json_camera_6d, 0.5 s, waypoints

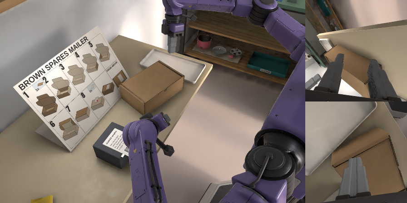R 82 -224 1077, -1 82 57, 47 51 -72, 0. L 29 72 874, 31 -9 95, -78 55 31, 42. Base. Camera 794, -2 -68 -73
{"right": {"position": [0.082, -0.224, 1.077], "rotation": [0.885, -0.259, 0.386, 0.465, 0.509, -0.724], "gripper": 0.000}, "left": {"position": [0.029, 0.072, 0.874], "rotation": [0.545, 0.833, -0.098, -0.780, 0.546, 0.306], "gripper": 0.042}, "base": [0.000, 0.000, 0.000]}

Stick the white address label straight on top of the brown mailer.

{"right": {"position": [0.095, -0.222, 1.057], "rotation": [0.708, -0.524, 0.473, 0.706, 0.500, -0.502], "gripper": 0.000}, "left": {"position": [0.001, 0.128, 0.827], "rotation": [0.928, 0.369, 0.052, -0.348, 0.807, 0.476], "gripper": 0.032}, "base": [0.000, 0.000, 0.000]}
